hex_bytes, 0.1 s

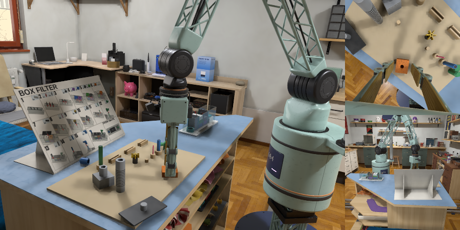R 15 420 816, 0 100 0, -7 0 100, 66. Base. Camera 465, 2 29 96, 100 -6 0

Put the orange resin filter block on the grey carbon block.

7F77FC80E800800800A03800800800
